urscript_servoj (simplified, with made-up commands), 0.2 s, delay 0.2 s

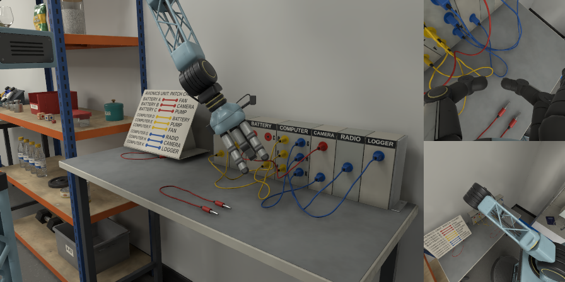R joints 11 69 -40 119 163 22 -21, 446 -534 137, 8 -58 -81, -96 -26 8, 24, tips 0 -25 158, 30 125 157, 0 22 160, -30 124 157. Torso joints 791. Base. Camera -469 -713 412, 92 31 -24, 32 -95 -1
servoj([0.1867, 1.1966, -0.6964, 2.0697, 2.8529, 0.3916, -0.3680])
rq_move(216)
set_thumb([0.000, -0.025, 0.158])
set_index([0.030, 0.125, 0.157])
set_middle([0.000, 0.022, 0.160])
set_ring([-0.030, 0.124, 0.157])
set_torso([0.791])
set_base([0.000, 0.000, 0.0000])

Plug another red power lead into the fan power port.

servoj([-0.0749, 1.3893, -0.8206, 2.0902, 2.8703, 0.2954, 0.0559])
rq_move(215)
set_thumb([0.000, -0.024, 0.158])
set_index([0.030, 0.124, 0.157])
set_ring([-0.030, 0.125, 0.158])
set_base([0.000, 0.000, 0.0001])
